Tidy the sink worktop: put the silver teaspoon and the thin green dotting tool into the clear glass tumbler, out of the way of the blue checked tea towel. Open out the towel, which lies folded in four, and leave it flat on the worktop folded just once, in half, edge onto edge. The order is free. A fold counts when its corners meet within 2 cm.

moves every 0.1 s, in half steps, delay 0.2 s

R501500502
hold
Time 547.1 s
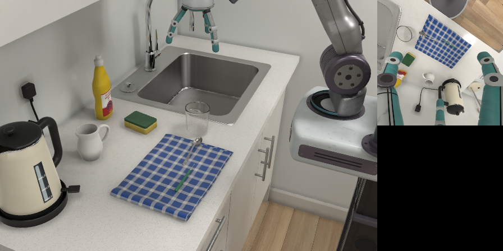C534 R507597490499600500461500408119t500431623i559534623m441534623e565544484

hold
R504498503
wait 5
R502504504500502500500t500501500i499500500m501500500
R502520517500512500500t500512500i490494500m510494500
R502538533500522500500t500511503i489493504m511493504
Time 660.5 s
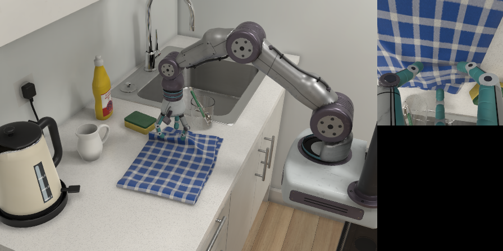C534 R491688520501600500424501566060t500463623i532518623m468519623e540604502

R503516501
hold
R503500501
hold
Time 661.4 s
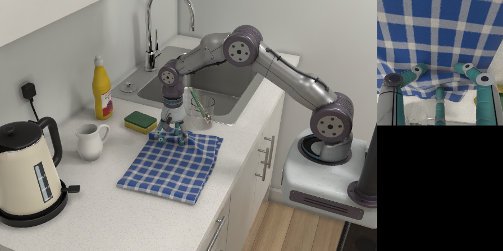C534 R491692519501600500425501567046t500471624i526515623m474515624e538606503

Rt500510497i488493496m512493496
Rt500512497i486492495m514492495
hold
Rt500506499i493496498m507496498
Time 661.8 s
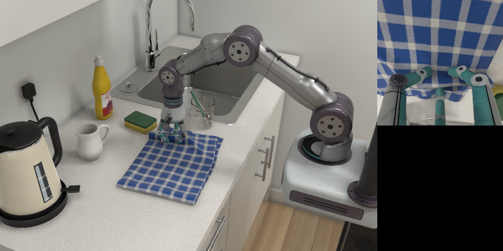C534 R491692519501600500425501567024t500481621i516509621m484509621e538606503

Rt500502500i499499500m502499500
Rt500500501i502501502m498501502
Rt500499502i503502503
Rt500498502i503502503m497502503
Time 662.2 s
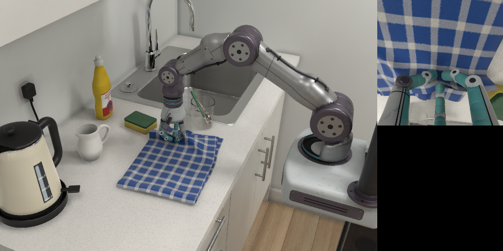C534 R491692519501600500425501567009t500488620i509505619m491505619e538606503

Rm497502502
hold
Ri501501501
hold
Rt500503499i497498499m503498499
R503500501t500506498i493496496m508496497
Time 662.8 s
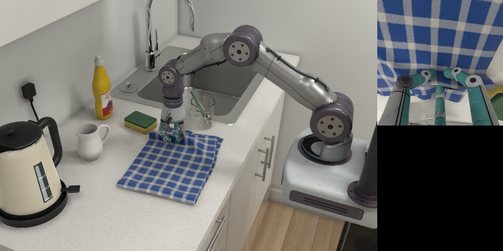C534 R491692519501600500425501567016t500486622i513507622m487508622e538606503

R503502501t500508496i490494494m511494494
Rt500507497i491495495m509495495
hold
hold
hold
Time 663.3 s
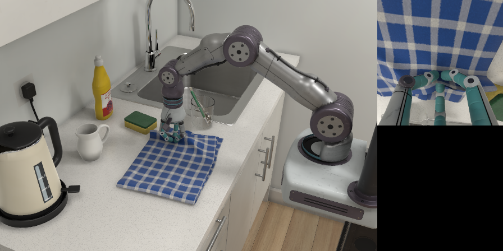C534 R491693519501600500425501567005t500491620i507504619m491505620e538606503

Rm508496496
hold
Rt500504498
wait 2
R501480497
R500462491
R501452488
R502448487
R501450488
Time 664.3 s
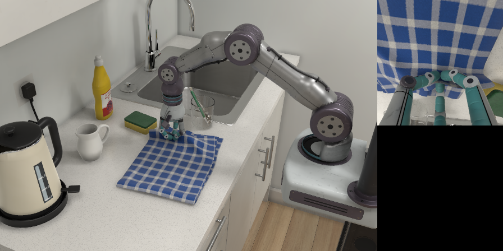C534 R491689518501600500425500567004t500492620i507504620m491505620e539605502

R501456488
R501472493
hold
hold
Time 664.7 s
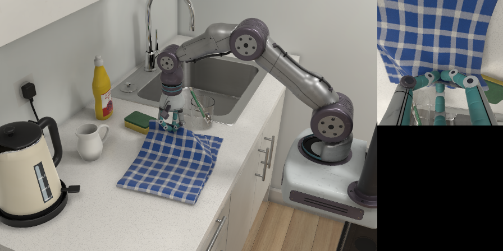C534 R490678515500600500425500567004t500492620i507504620m491505620e542600499

hold
hold
R497478486500504500500
R492454468501508502500
R487438455501512502500
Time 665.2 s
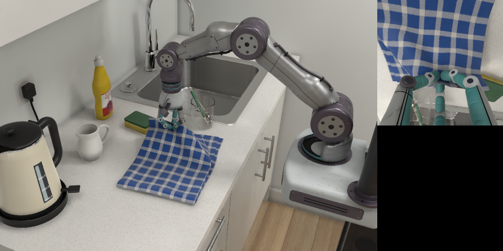C534 R490677515501600500426501567004t500492620i507504620m491505620e541600499

R486432448500514500500
R484428445500512500500
R483430443501512502500
R480438438500510504500
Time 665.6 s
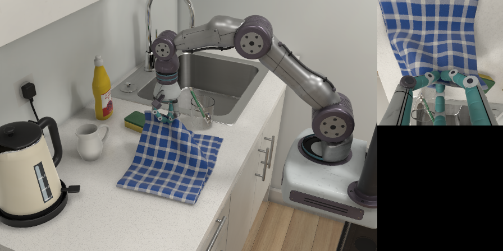C534 R487664505500600500432500573004t500492620i507504619m491505620e543597494

R480444433500506509500
R477450428501504511500
R476454425499502512500
R475464423499500514500
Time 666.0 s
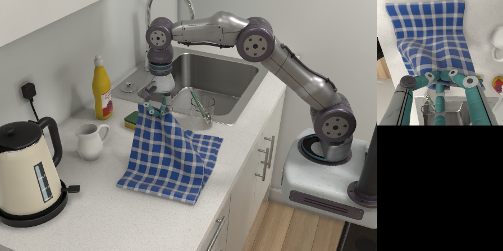C534 R482651491495600501436497577004t500492620i507504619m491505620e542596487

R476472422498500517500
R476480422495500521500
R476486422494500523500
R477494424494500523500
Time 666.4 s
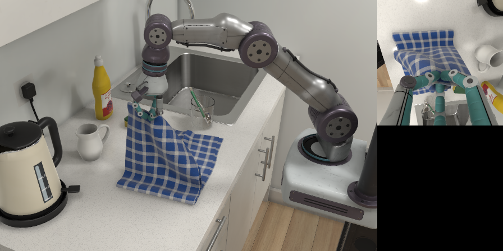C534 R476644474485599499437491577004t500492620i507504619m491505620e542596479

R478502425492498523500
R479508427491498525500
R477512428489498526500
R479518432488500524500
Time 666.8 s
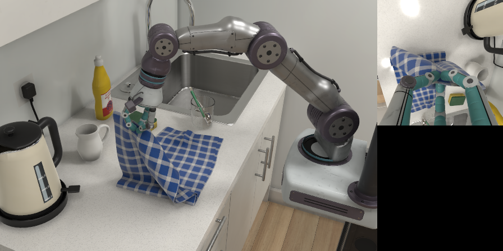C534 R471644458469595495439484578004t500492620i507504619m491505620e545593472

R481524435488500524500
R481528440488498524500
R482532441488498524500
R483536443487498523500
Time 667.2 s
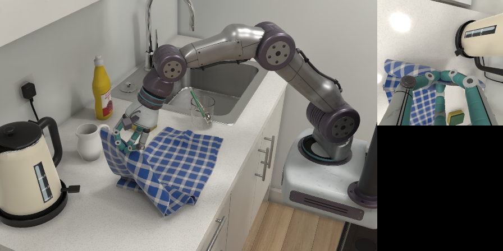C534 R465648443453587487442480579004t500492620i507504619m491505620e548592468

R485536447486498521500
R484534449487498518500
R484530449488498516500
R483528450490498515500
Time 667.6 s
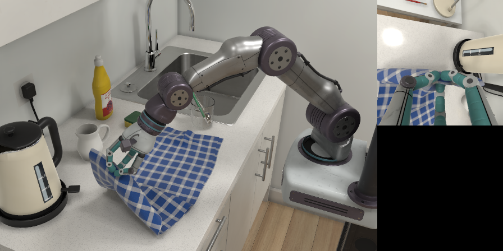C534 R461655431440577479444479580004t500493620i507504619m491505620e548593463

R483528452490496512500
R486524453490498510500
R486522453490498507500
R484522454490498507500
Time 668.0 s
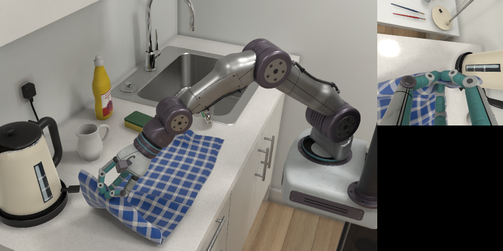C534 R457661420434570472444480581004t500493620i507504619m491505620e544598459

R485522456490498507500
R485520456490496507500
R485520456492496506500
R484520454492498506500
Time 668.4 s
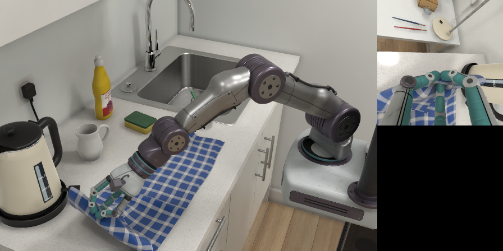C534 R454666410432565466444483581004t500493620i507504619m491505620e541605454

R484520454490498507500
R485522456490498507500
R484522454490498507500
R484520454492498506500
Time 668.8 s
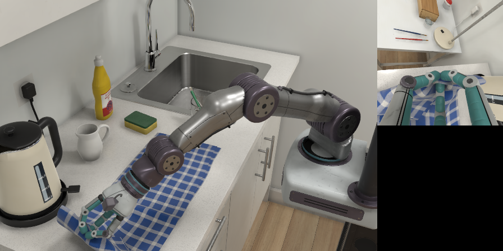C534 R450670400430560461443485581004t500493620i507504619m491505620e538614449

R485520456492498506500
R486520457492498506500
R488518461492498506500
R493508479
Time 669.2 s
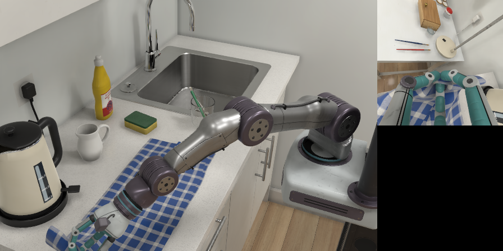C534 R447675389428554457442488581004t500493620i507504619m491505620e535626444

R500502496
R504498503498500501500
hold
hold
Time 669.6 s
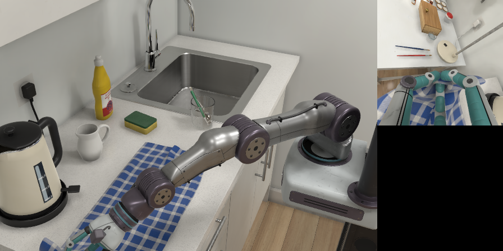C534 R445677385427552455442489581004t500493620i507504619m491505620e534636442

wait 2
Rt500503499i494497497
Rt500493502i503502501m499501500
Rt500475504i520512504m482510503
Rt500464503i532518504m470517503
Rt500469501i529517502m472516502
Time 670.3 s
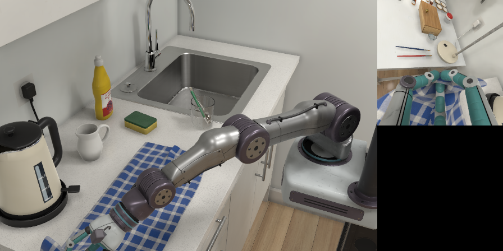C534 R445677385427551454442489581008t500489621i508505620m490506621e534636442

hold
hold
R505496504
R512486510502500499500
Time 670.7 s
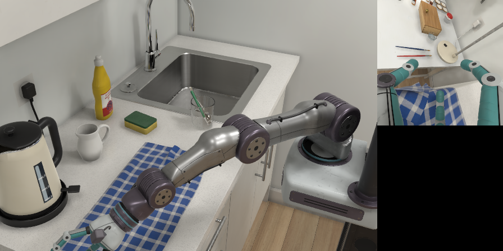C534 R445677385427551454442489581076t500454623i538522624m462522623e534636442

R519470515503500496500
R527456522505500493500
R534448525507500487500
R536442533512502480500
